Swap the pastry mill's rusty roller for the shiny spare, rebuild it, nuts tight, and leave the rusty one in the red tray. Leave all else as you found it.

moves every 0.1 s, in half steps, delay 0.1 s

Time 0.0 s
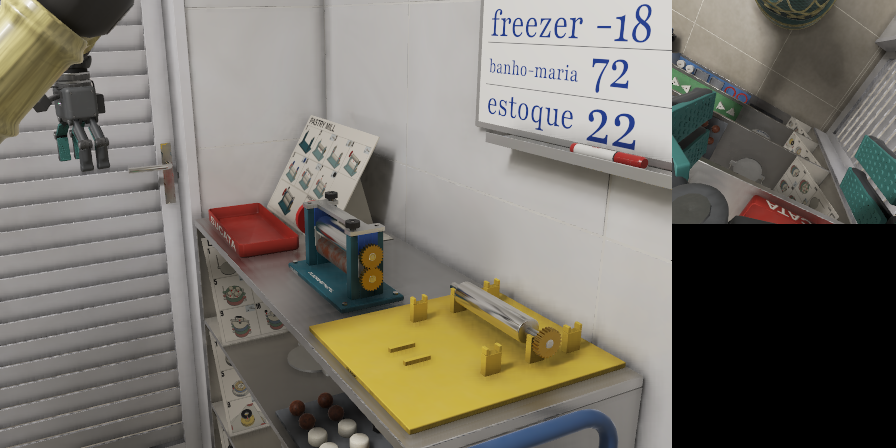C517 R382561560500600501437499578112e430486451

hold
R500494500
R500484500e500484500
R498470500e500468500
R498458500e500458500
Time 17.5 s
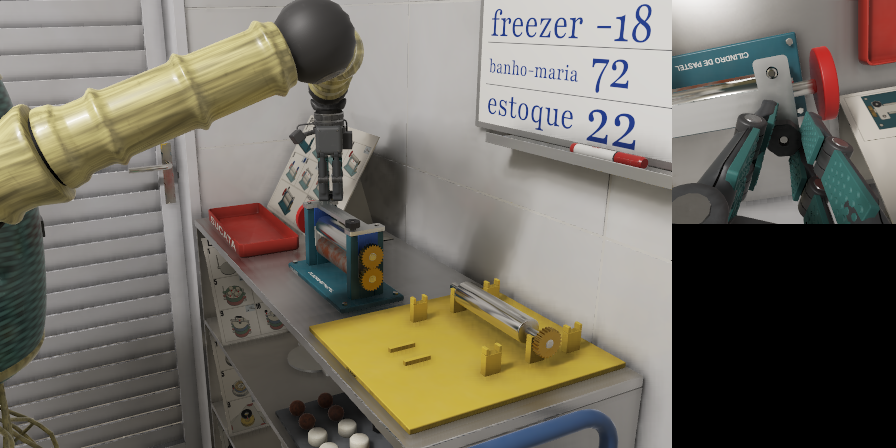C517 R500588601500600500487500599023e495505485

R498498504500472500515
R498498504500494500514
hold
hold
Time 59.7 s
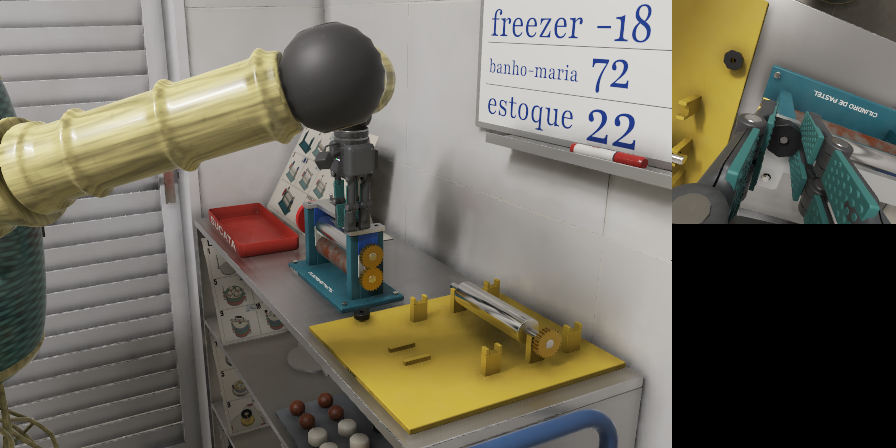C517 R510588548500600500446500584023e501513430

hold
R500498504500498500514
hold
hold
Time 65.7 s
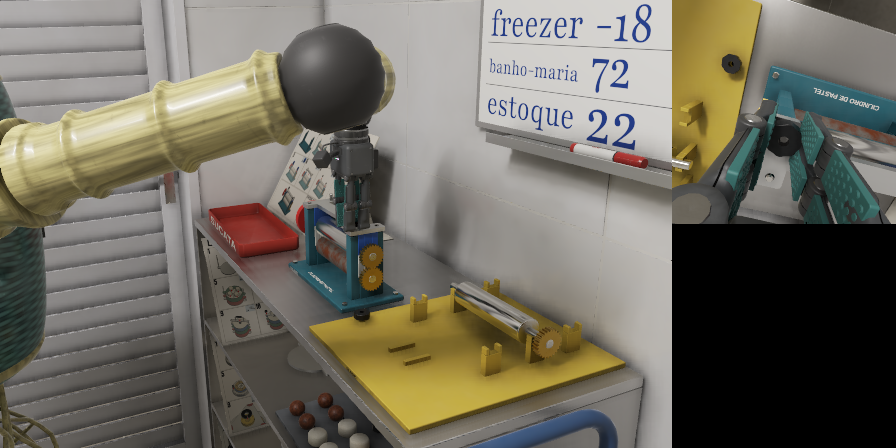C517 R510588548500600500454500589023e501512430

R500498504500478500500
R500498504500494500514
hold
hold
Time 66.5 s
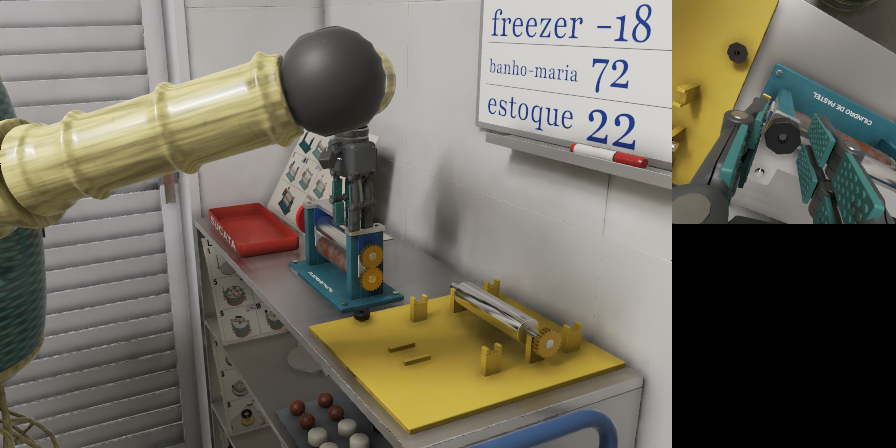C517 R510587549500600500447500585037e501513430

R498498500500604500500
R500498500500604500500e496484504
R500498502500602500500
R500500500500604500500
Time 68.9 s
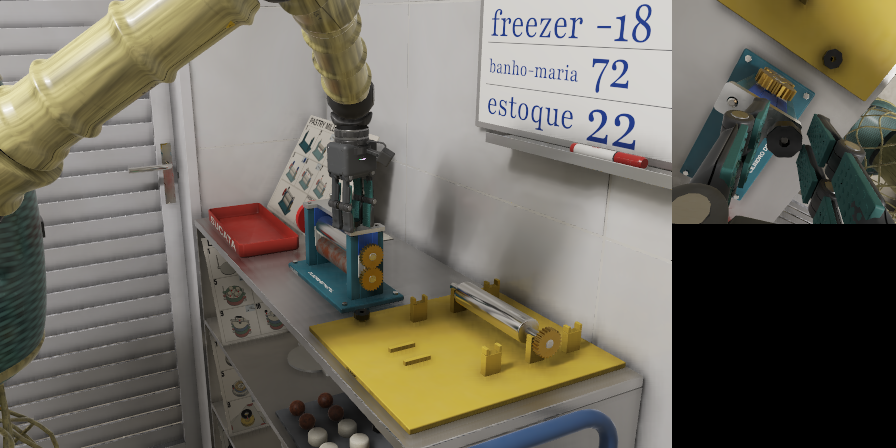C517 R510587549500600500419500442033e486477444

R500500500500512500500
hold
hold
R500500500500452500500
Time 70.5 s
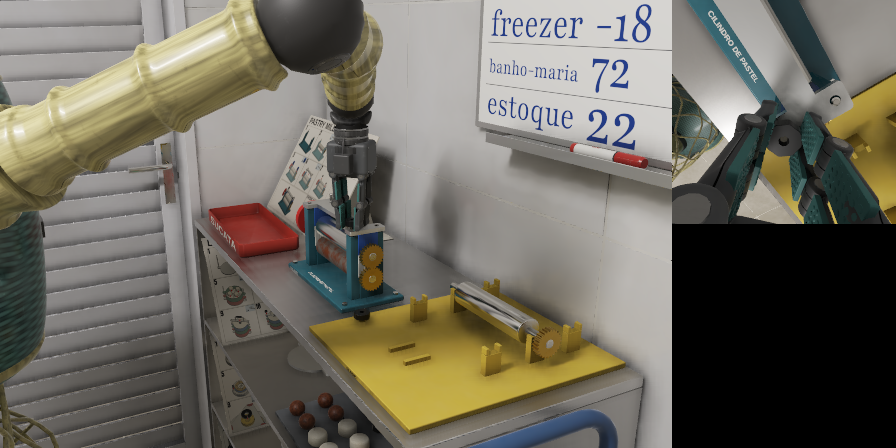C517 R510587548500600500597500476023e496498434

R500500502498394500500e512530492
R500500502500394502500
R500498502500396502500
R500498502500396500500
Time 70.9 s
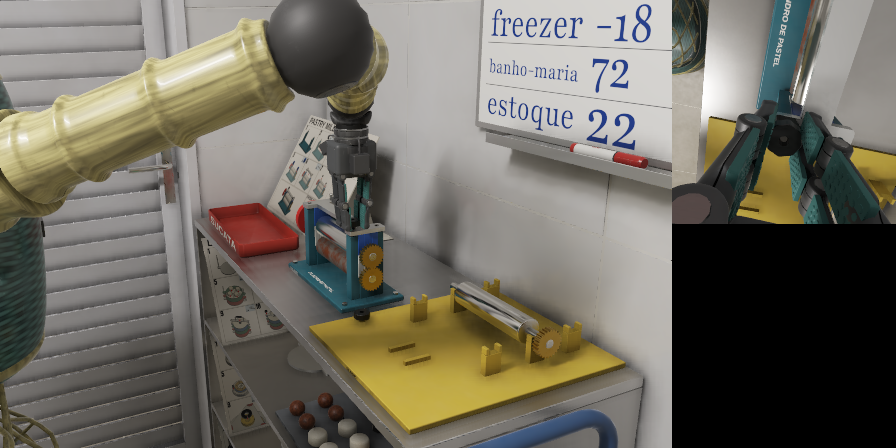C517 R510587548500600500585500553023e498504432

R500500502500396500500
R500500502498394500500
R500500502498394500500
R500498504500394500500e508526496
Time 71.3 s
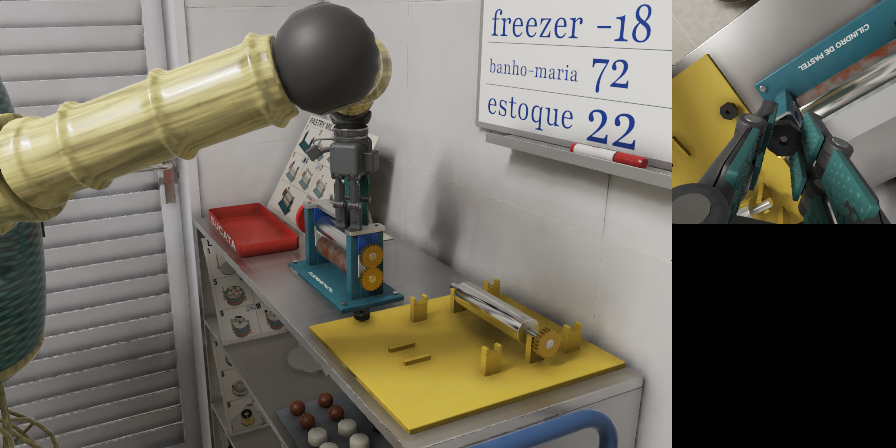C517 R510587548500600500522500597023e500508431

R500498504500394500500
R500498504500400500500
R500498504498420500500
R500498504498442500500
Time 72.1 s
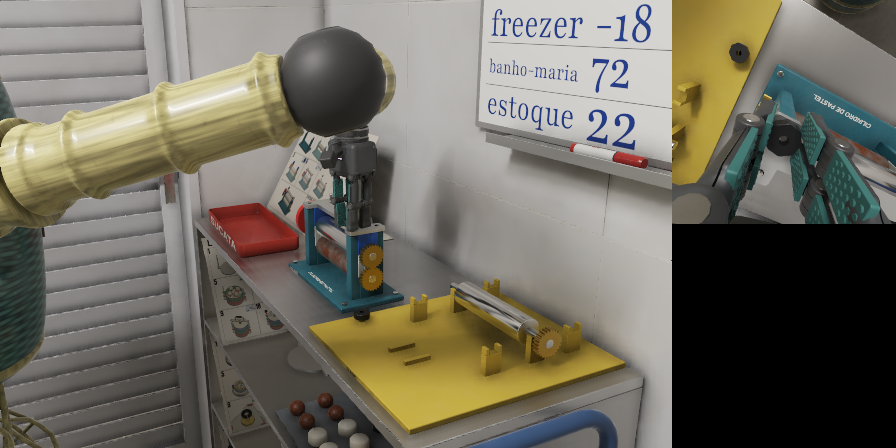C517 R510587548500600500441500581033e501513430

hold
R498498500500510500500
R498498500500548500500
R500500500500586500500e498492502
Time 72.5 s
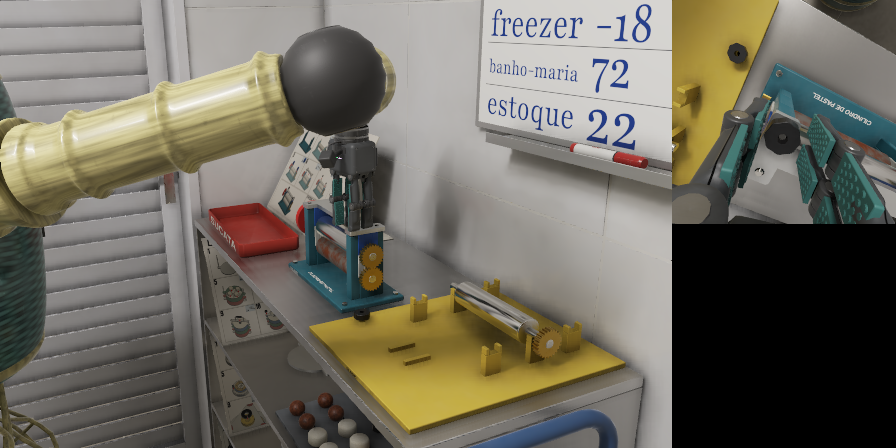C517 R510587549500600500455500589037e501512431

R500500500500602500500
R500498500500604498500
R498498500500604498500
R498498502500604500500
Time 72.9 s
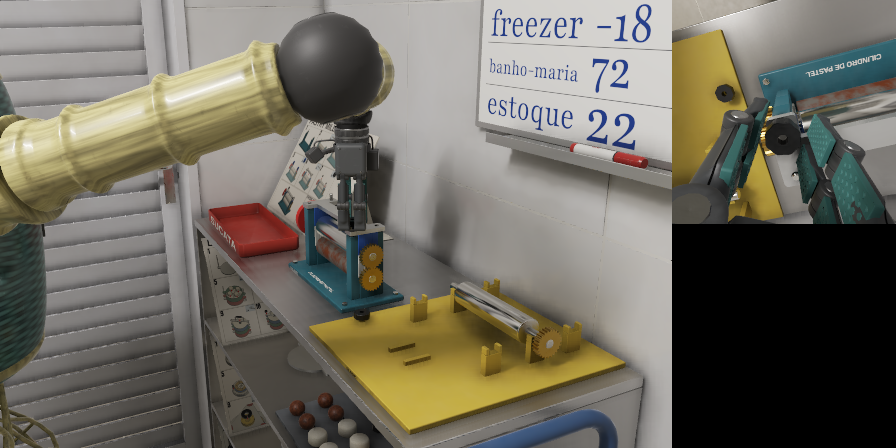C517 R510587549500600500530500595037e500508431

R500498500500604500500
R500500500500604500500
R500500500500604500500e494482504
R498500500500604500500
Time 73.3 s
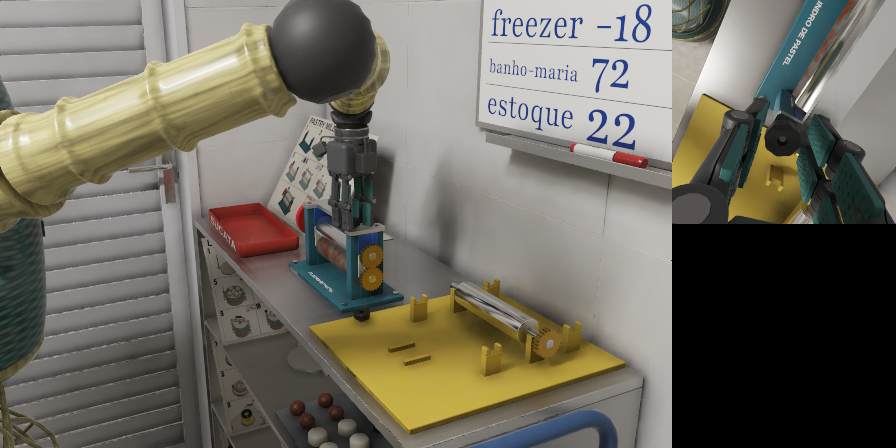C517 R510587549500600500584500554037e499504432

R498500500500604498500
R500498500500604498500
R500498500500602500500
R500498500500604500500
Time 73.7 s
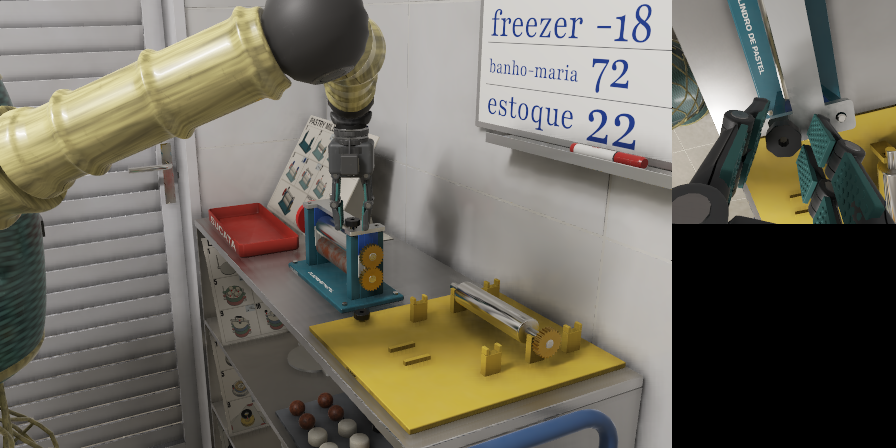C517 R510587548500600500598500478037e497499434

R500500500500604498500e490476508
R498498502500604498500
R498500500500604500500
R500498500500604500500
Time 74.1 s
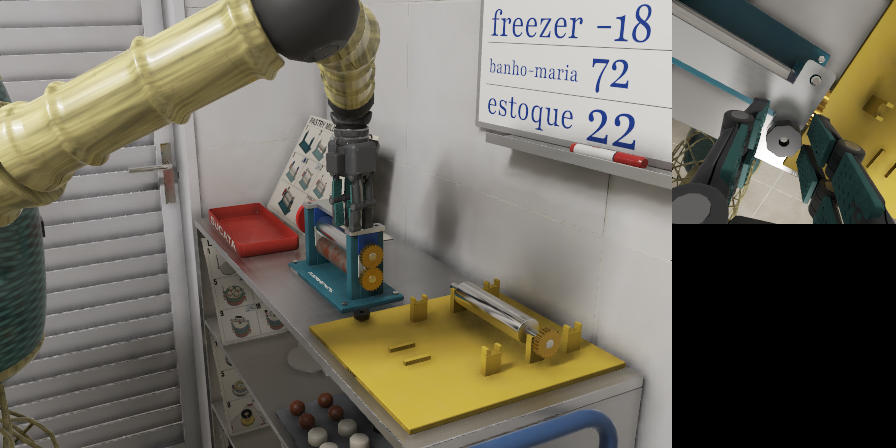C517 R510587549500600500544500410037e494492436

R500498500500604500500
R500498502500604498500
R498500500500604498500
R498498500500606498500
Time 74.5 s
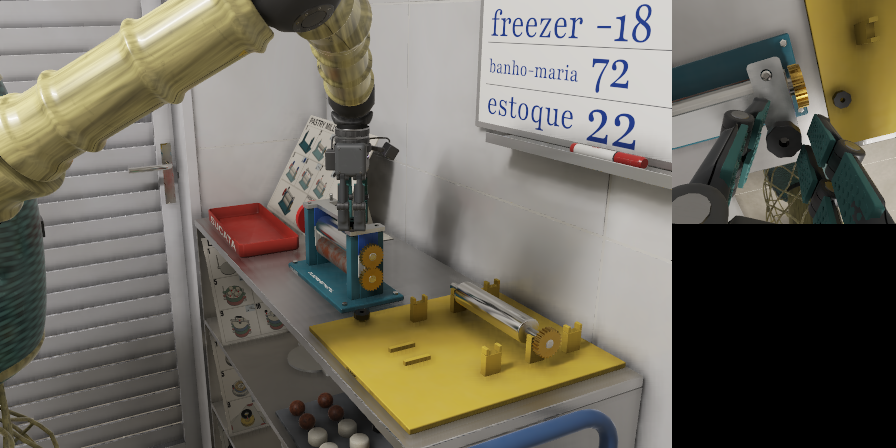C517 R510587549500600500467500406037e490484440

R500498500500600500500e482466518
R500498500500574500500
R500500500500544500477
R500500500500522500500
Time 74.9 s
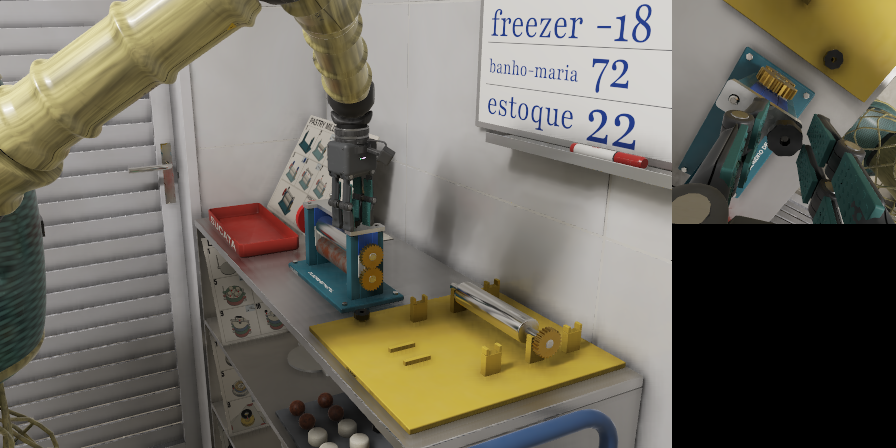C517 R510587549500600500422500438037e486478443

hold
R500500500500502500500
hold
hold
hold
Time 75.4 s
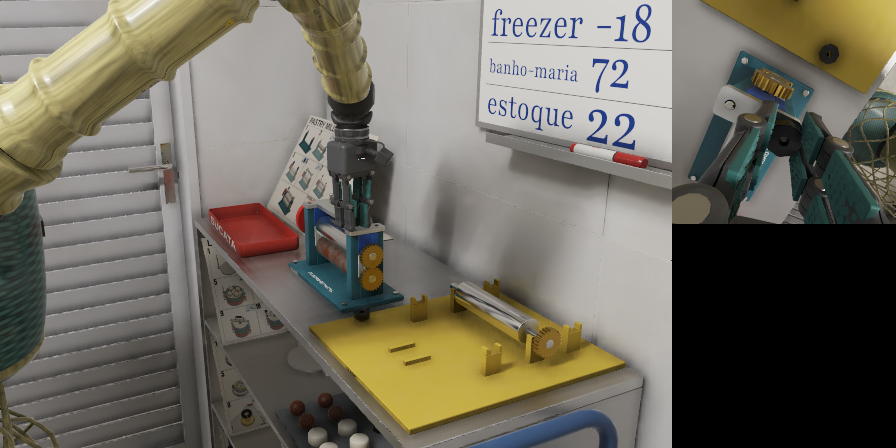C517 R510587548500600500419500441023e486477443

hold
R500498502500454500500
R500498502500408500500
R500498502500390500500
R500498502500390500500
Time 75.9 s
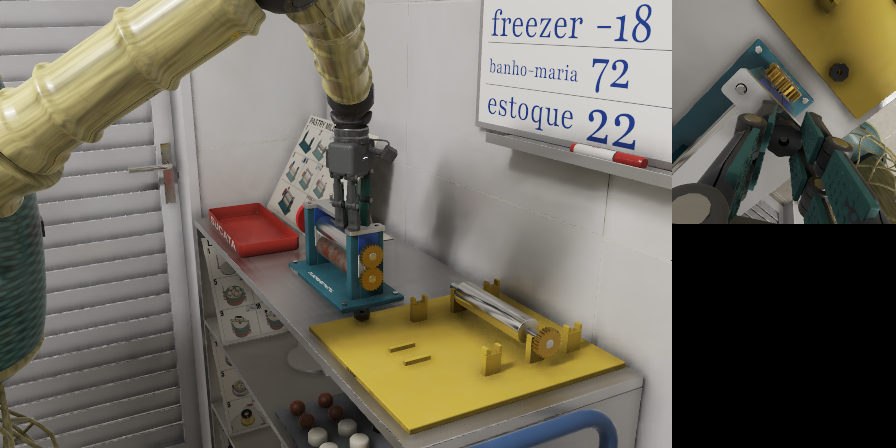C517 R510587548500600500452500412023e488481441

R500498502500394502500
R500498502500396502500
R500498502500396500500
R500498502500396500500
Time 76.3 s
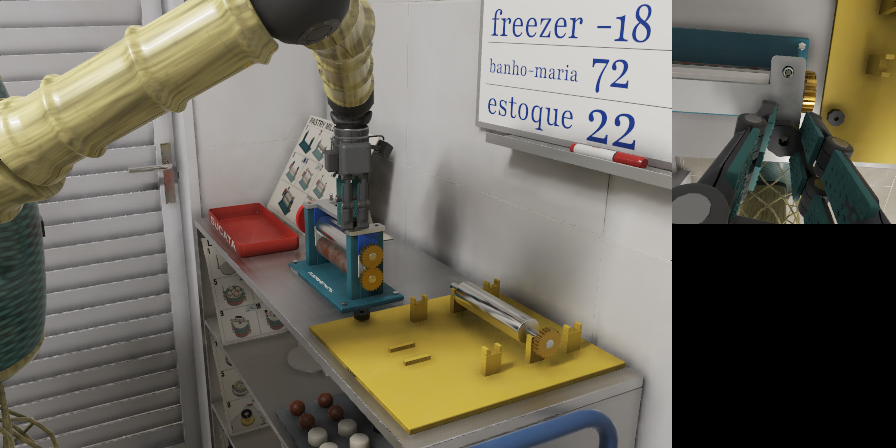C517 R510587548500600500539500408023e493491436

R500498502500396502500e516538486
R500498502500394500500
R500498502500394500500
R500498502500396500500
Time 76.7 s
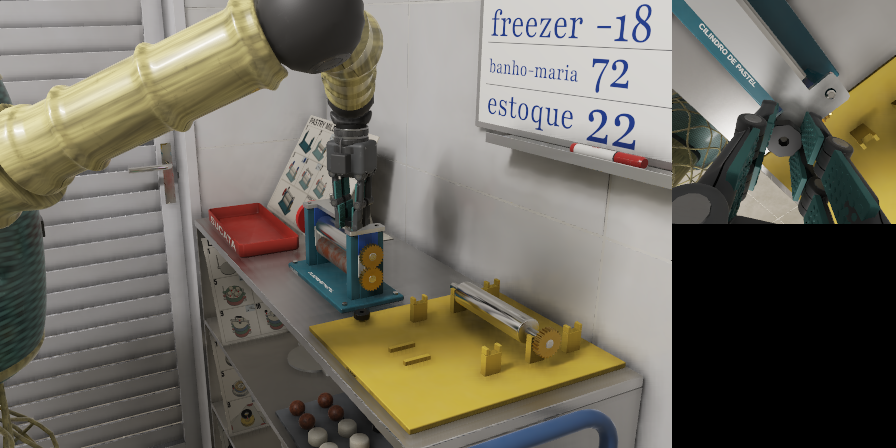C517 R510587548500600500593500464023e496498434

R500498502500396500500
R500498502498396500500
R500498502498396500500
R500498502500396500500e510530494
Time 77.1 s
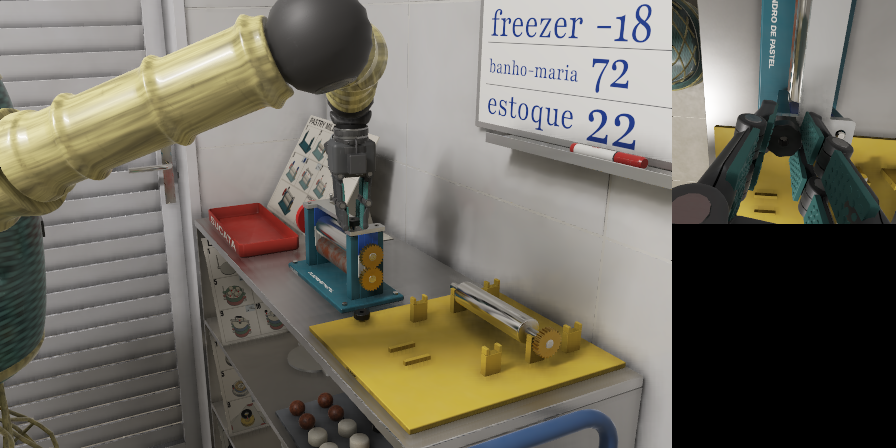C517 R510587548500600500591500541023e498503433

R500498502500396502500
R500498502500396502500
R500498502500396500500
R500498502500396500500
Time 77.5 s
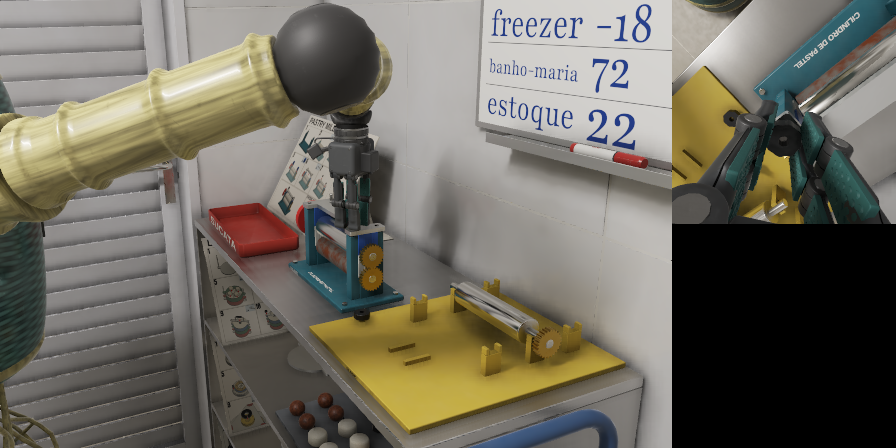C517 R510587548500600500535500593023e500508431

R500498502500402500500
R500498504500424500500
R500498504500450500500
R500498504500478500500
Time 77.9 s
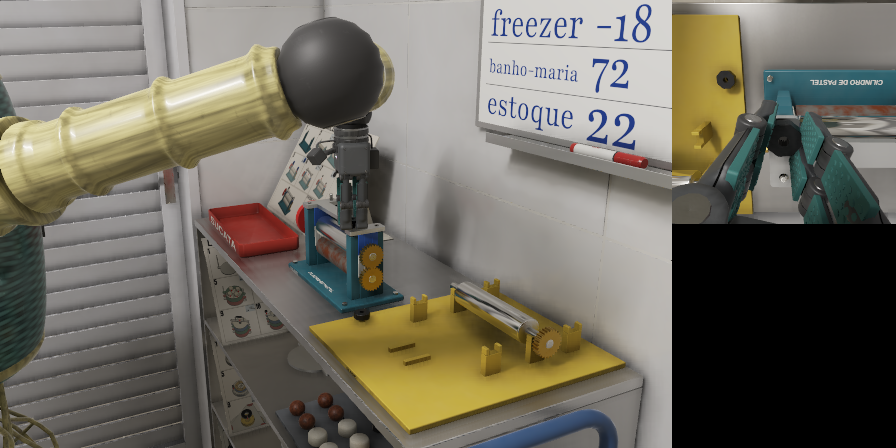C517 R510587548500600500479500598023e501511430

R500498504500494500514
hold
hold
R498500500
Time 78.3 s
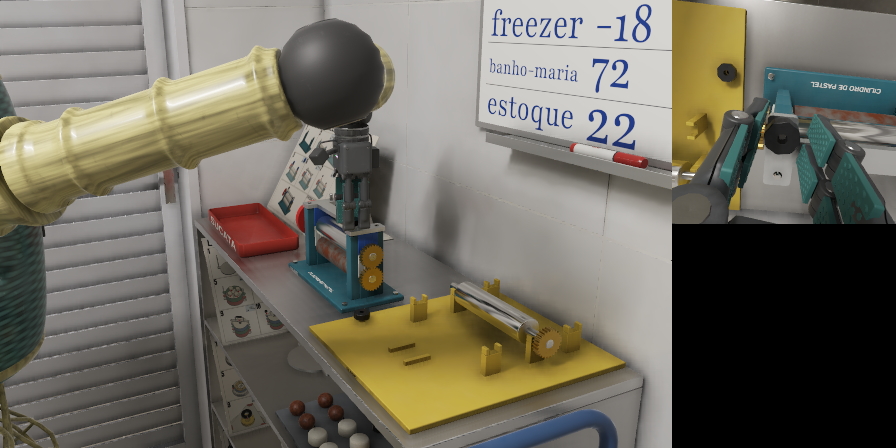C517 R510587549500600500476500597037e501511431

R498500500500514500500
R500500500500552500500e498494502
R500500500500588500500
R498500500500602500500
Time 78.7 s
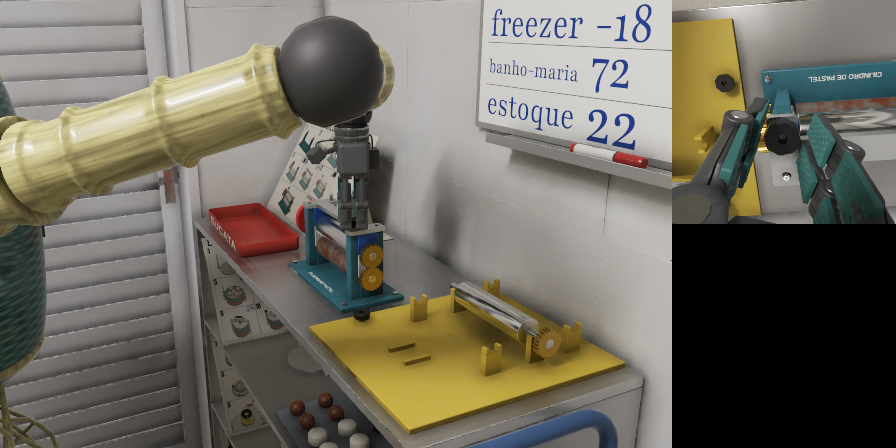C517 R510587549500600500512500599037e500510431

R498498500500604500500e496484508
R500498500500602500500
R500500500500604500500
R500500500500604500500
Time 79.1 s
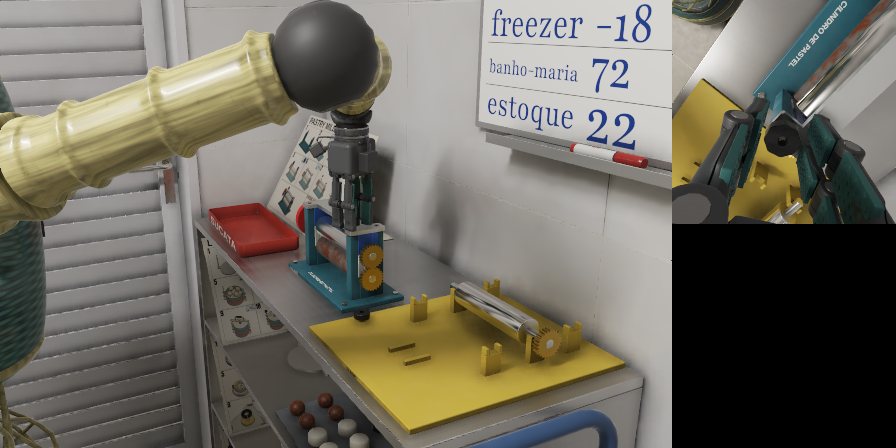C517 R510587548500600500579500561037e499505432

R498498500500606498500
R498498500500604498500
R500498502500604500500e492478508
R500500502500604500500
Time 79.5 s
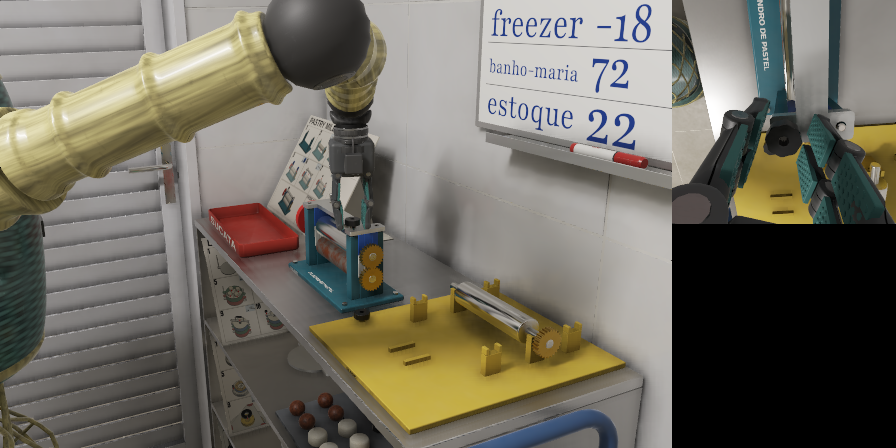C517 R510587549500600500599500487037e497500433

R500500500500604500500
R498498500500604500500
R498498500500604500500
R500498500500604498500e488472510
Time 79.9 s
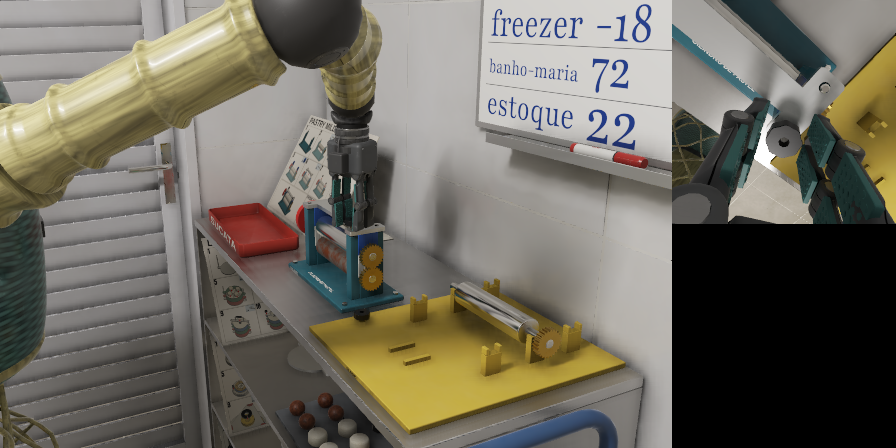C517 R510587549500600500560500420037e494493436

R500498500500604498500
R498500500500604500500
R500498500500604500500
R500498500500594500500
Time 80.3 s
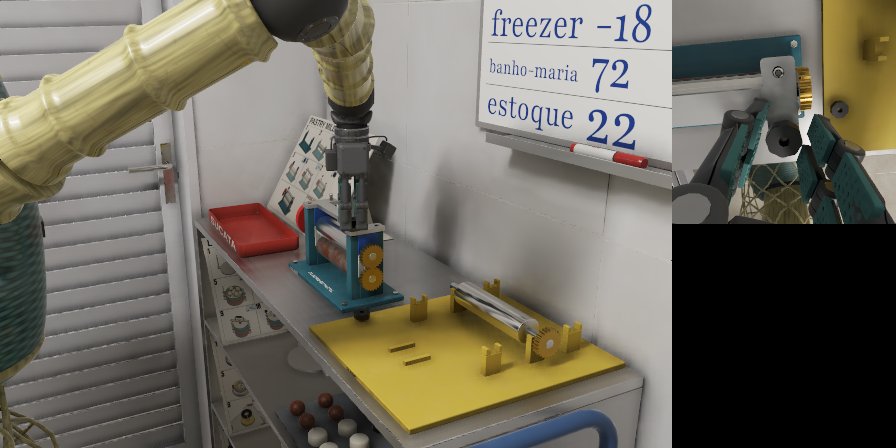C517 R510587549500600500495500400037e492488438

R500498500500574498500
R498500500500550500477
R500500500500526500500
hold
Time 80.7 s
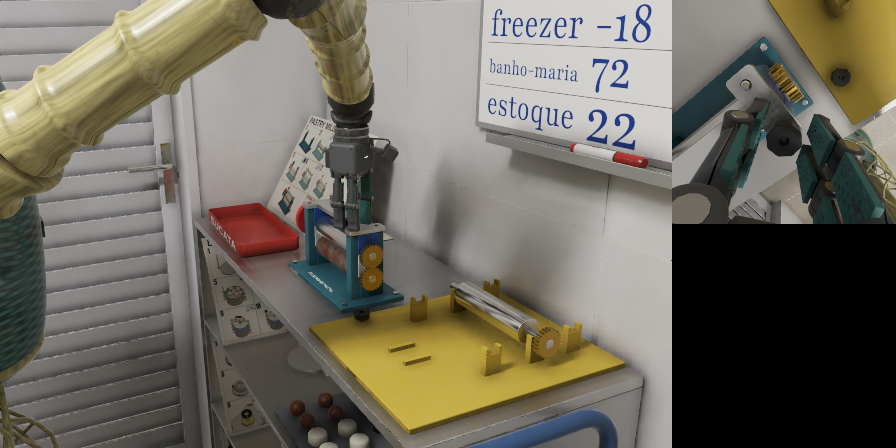C517 R510587549500600500449500414033e489482440

hold
R500500502500500500500
hold
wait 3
R500500502500454500500
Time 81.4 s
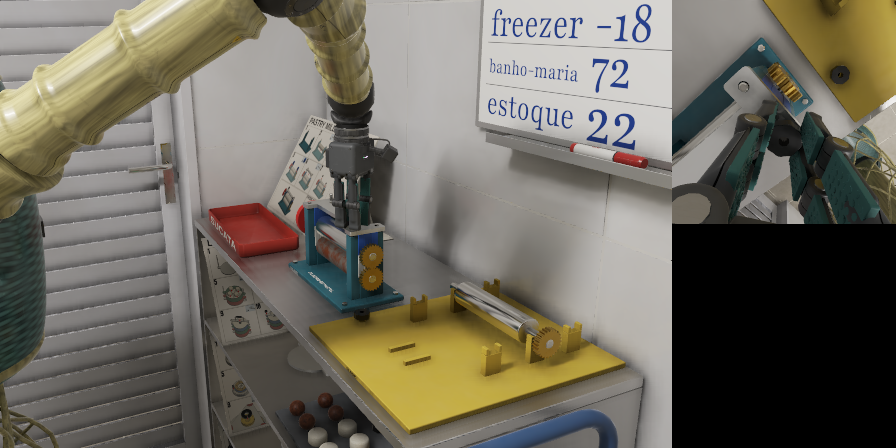C517 R510587548500600500447500415023e489482441

R500500502500408500500
R500500502500392500500
R500500502500394500500
R500500502500392502500e520542482
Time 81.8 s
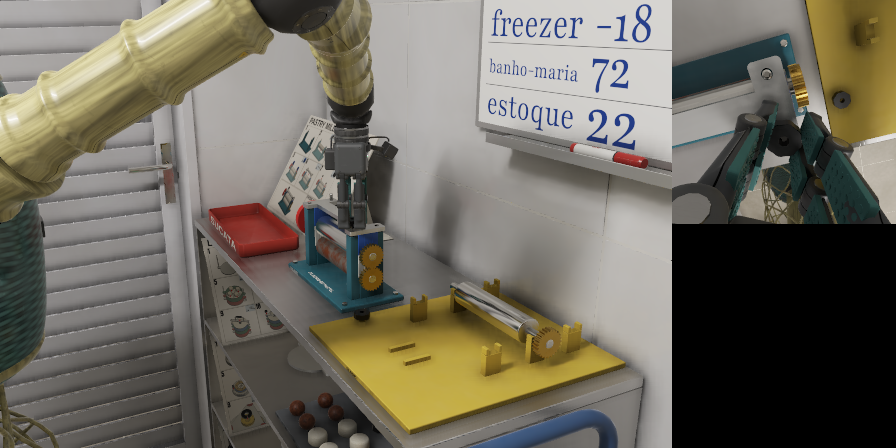C517 R510587548500600500508500400023e492489437

R500500502500394502500
R500500502500394500500
R500500502500394500500
R500500502500396500500
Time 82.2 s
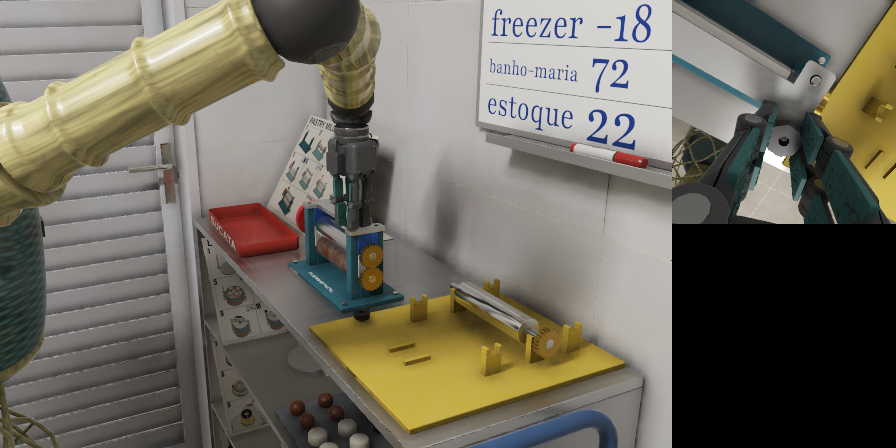C517 R510587548500600500577500436023e496496434

R500500502500396500500
R500500502498394500500
R500498502498396500500e512532492
R500498502500396502500
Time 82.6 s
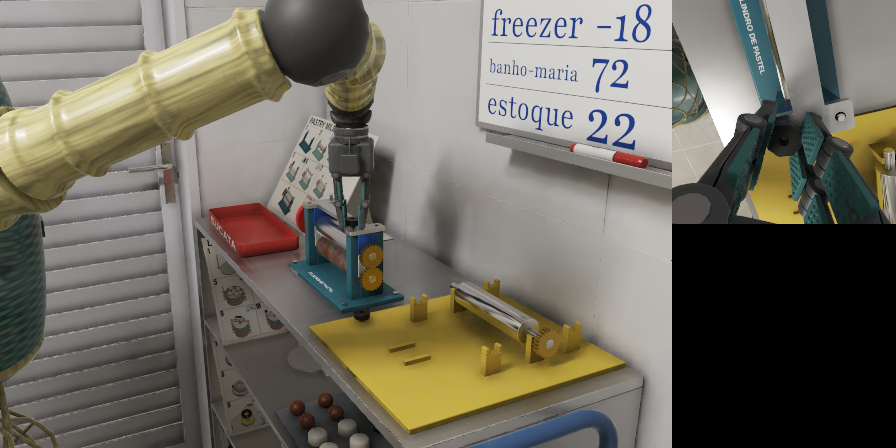C517 R510587548500600500600500509023e498502433

R500498502500394502500
R500496502500394500500
R500496502500396500500
R500494502500404500500
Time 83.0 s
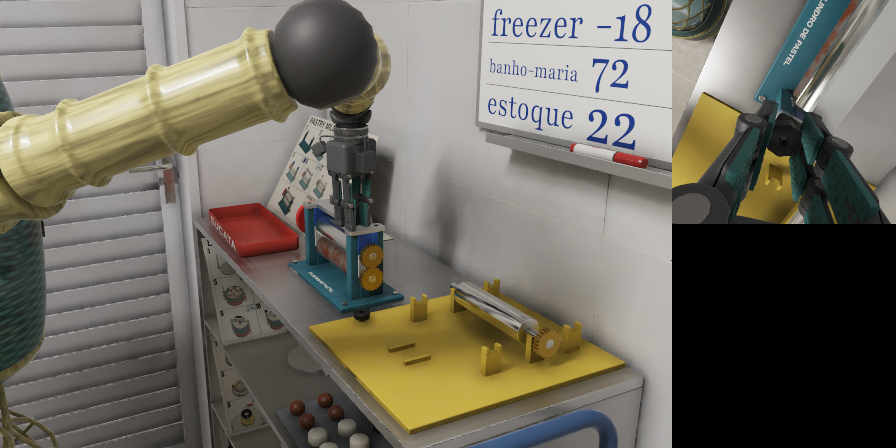C517 R510587548500600500564500577023e499507431

R500492502500424500500
R500492502500450500500
R500492504500476500500
R500494502498492500500
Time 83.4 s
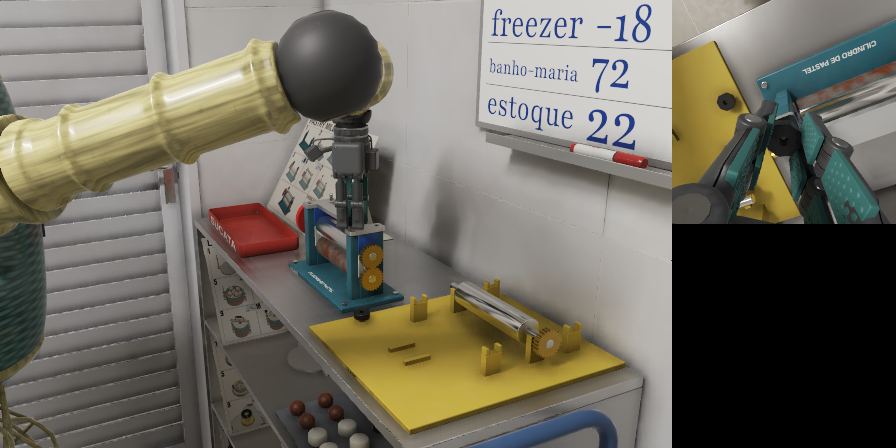C517 R510586548500600500522500598023e500509431

hold
hold
R500488502
R500478502
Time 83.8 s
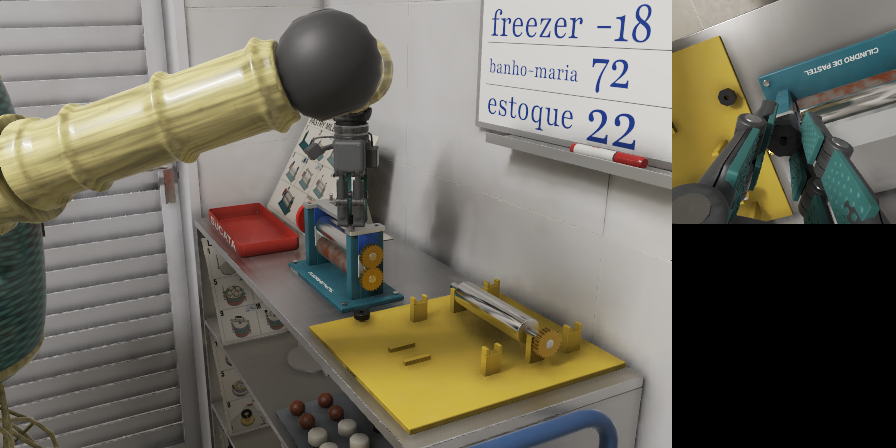C517 R510586548500600499518501598023e500509431

R498472502
R498474502
R500484500
R500494500
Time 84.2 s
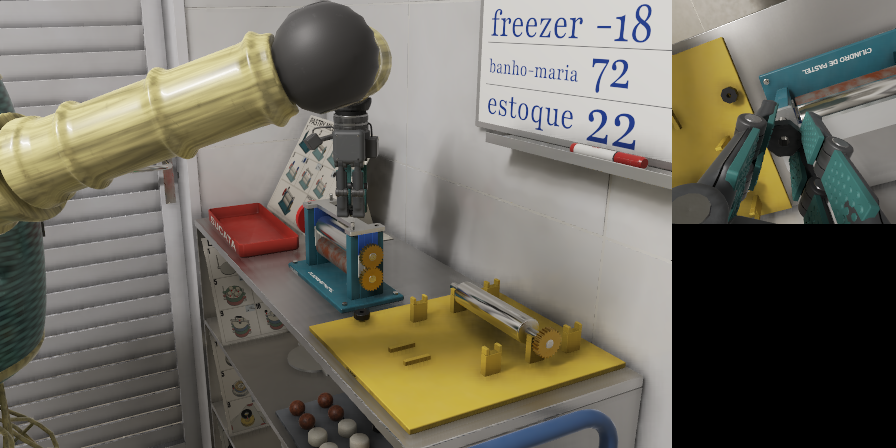C517 R510581549500600500518500598023e499507431

hold
hold
R496500496500506500500
R494500490500512500500
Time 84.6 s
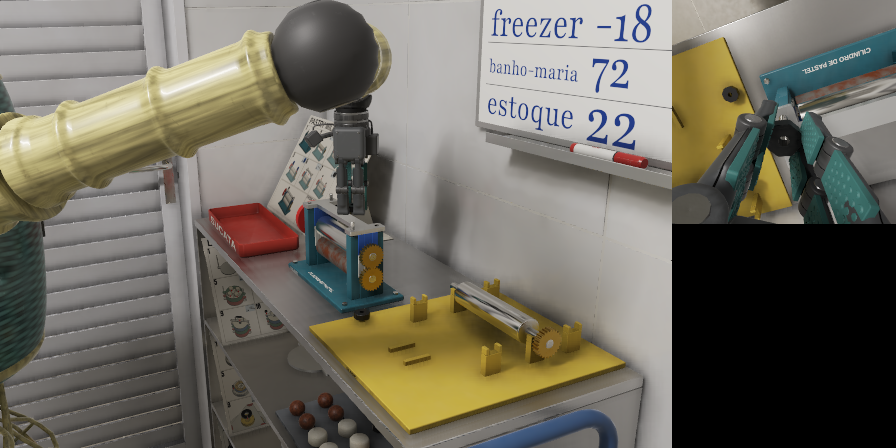C517 R510580548500600500520500598023e499506431

R492502482500522500500
R490504476500530500500
R488504474500534500500e496506474
R488506474500536500500e497506472
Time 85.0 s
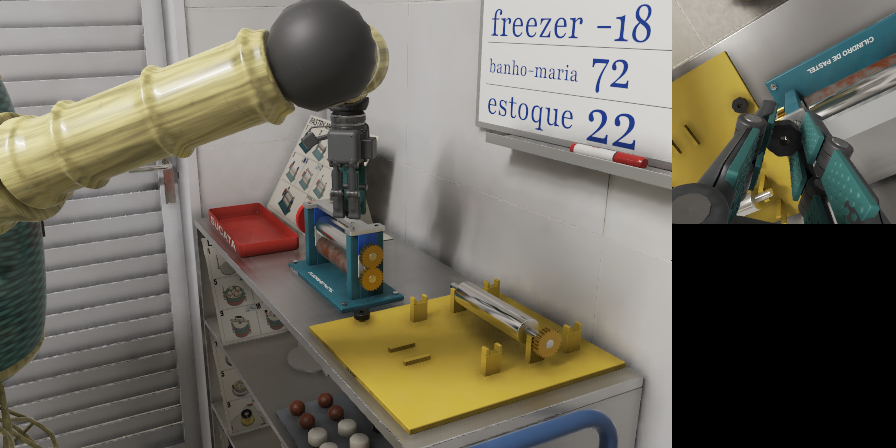C517 R508581543500600500540500592023e498506426

R490512474500534500500e494502474
R489514472500534500500
R487518470500534500500
R487522470500534500500
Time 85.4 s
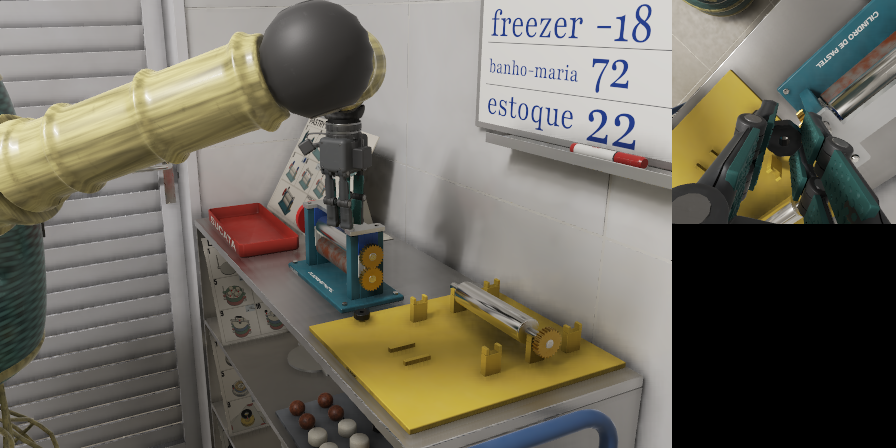C517 R506584537500600500563500578023e497507420

R487526470500536502500
R489528470500536502500
R489530472500534500500
R487530472500534500500
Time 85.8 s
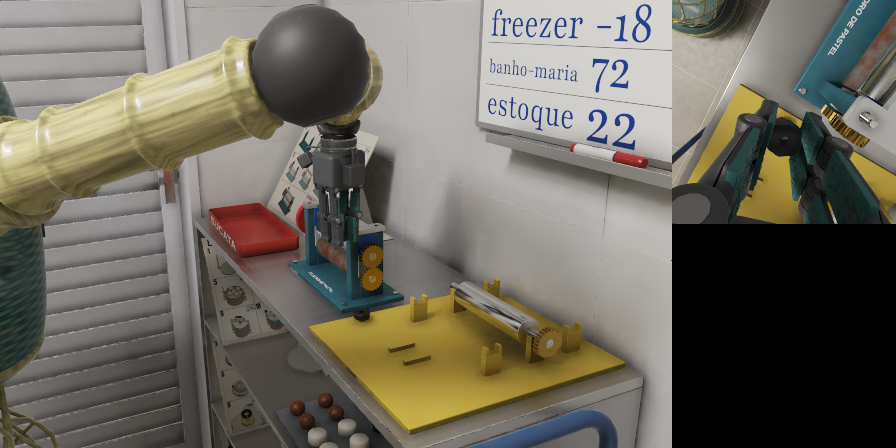C517 R503591530500600500581500558023e496508414

R487530472500536500500
R489530472500536500500
R489530472498536500500
R489530472498534500500
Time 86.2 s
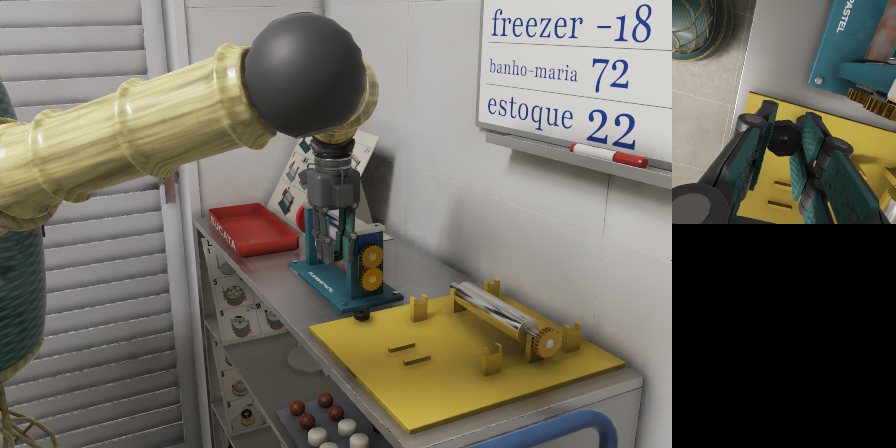C517 R501597524500600500594500534023e495510409

R488530474500534500500
R488530478500532500500e498518480
R492528482500526500500
R494532488500518500500
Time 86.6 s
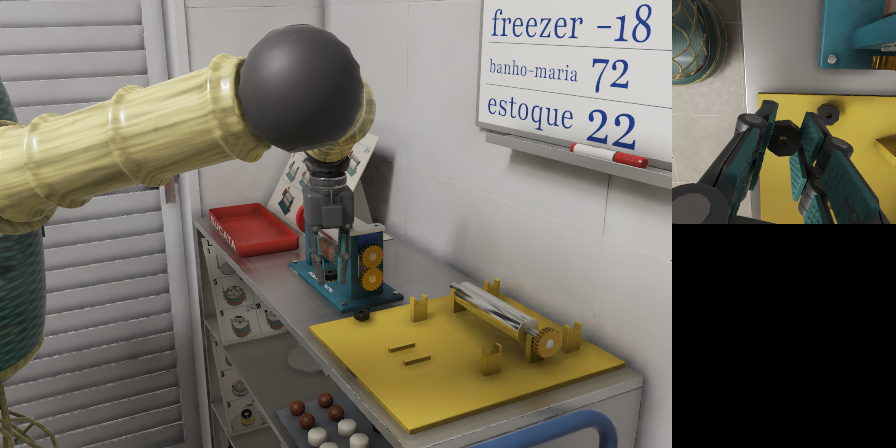C517 R499604519500600500599500511023e494513404

R496552492
R496572496
R498574498
R500562500
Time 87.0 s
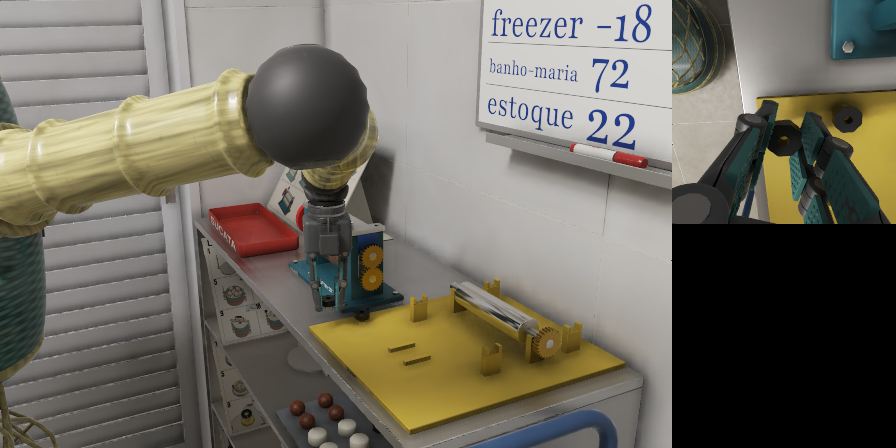C517 R498618518500600500600500508023e496518406

R498544500
R498524500
R498510500
hold
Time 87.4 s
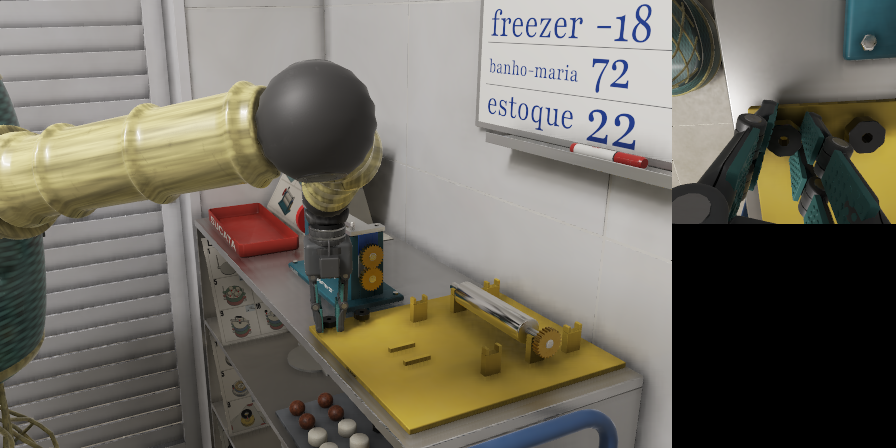C517 R498624518500600500600500508023e497520407

hold
R498504500500500500521
hold
hold
hold
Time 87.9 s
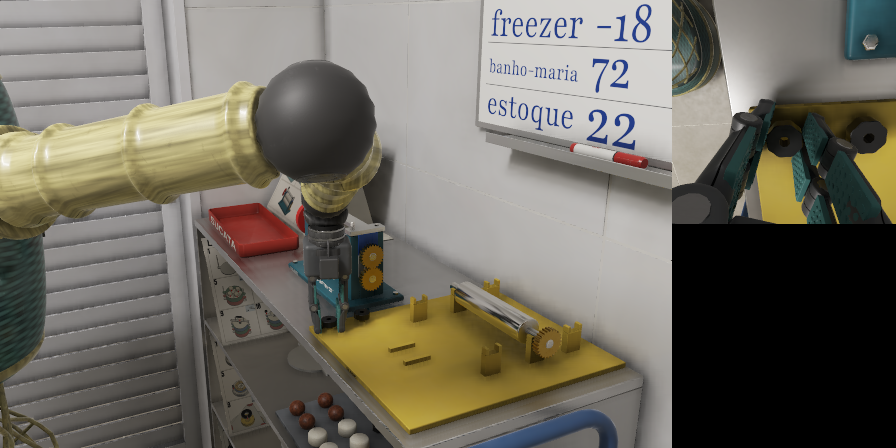C517 R498625517500600500600500508045e497521407

hold
hold
R500490502
R500474502
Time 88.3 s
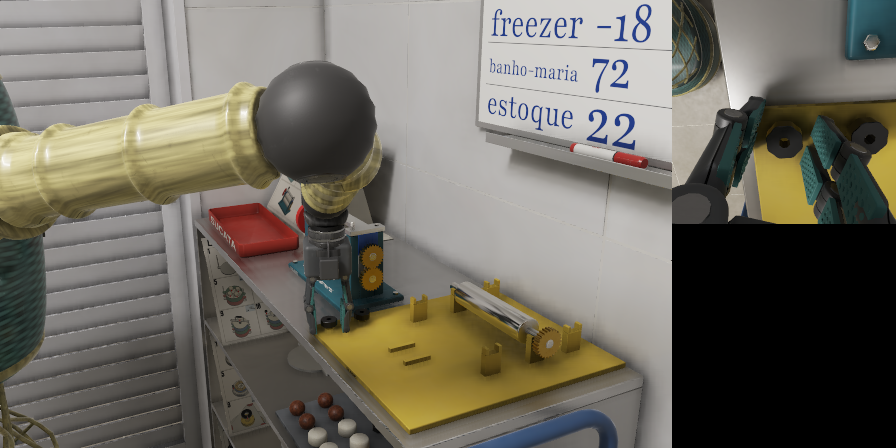C517 R498624518500600500600500508044e497520407

R500450500e490484486
R498428500e488482484
R500414508
R502406520500498500500
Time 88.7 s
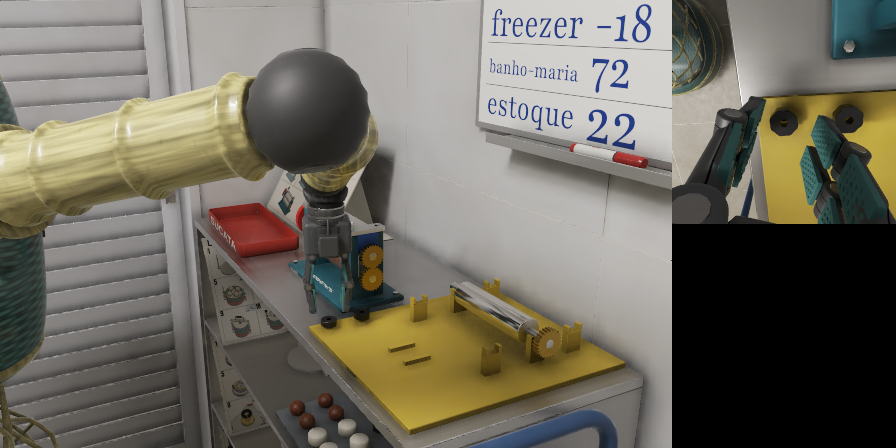C517 R498610518500600500600500508044e495516404

R505408538498494500500
R507412558498490500500
R507424570498488500500
R509430580500488500500
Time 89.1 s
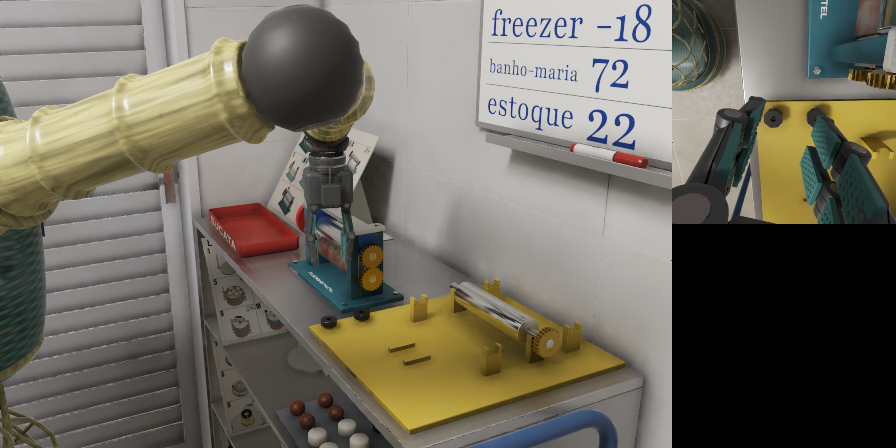C517 R500591529500600500599500514044e495506413

R508442586500486500500
R510454592500482500500
R512470600500482500500e514490594
R512484602500482500500
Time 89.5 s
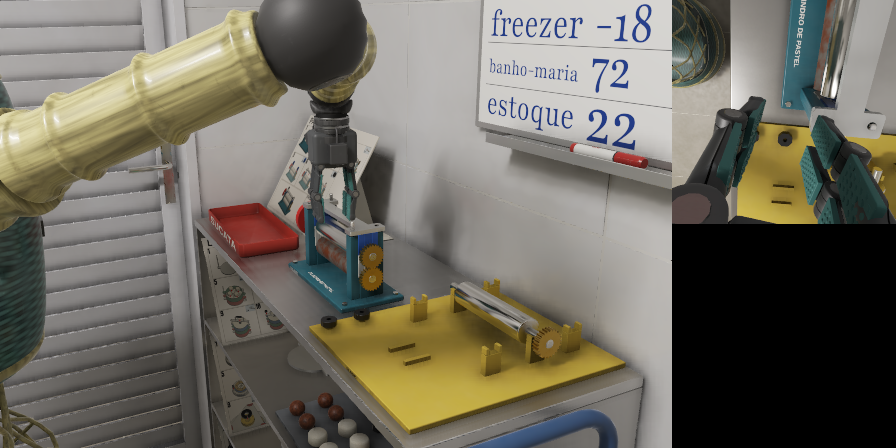C517 R502580549500600499596500526044e497500432

R512494604502482500500
R510498602502482500500
R508498588502484498500
R507500564500488498500
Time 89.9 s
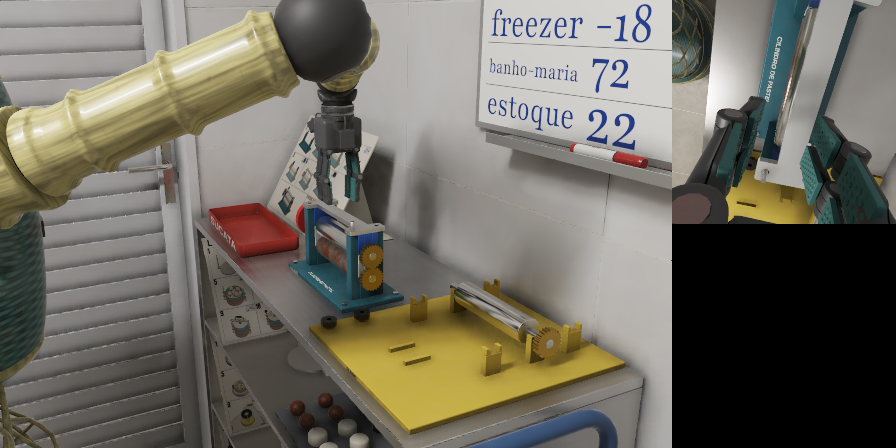C517 R504579571500600499592501539044e498501453

R505500534
R502500512502498500500
hold
hold
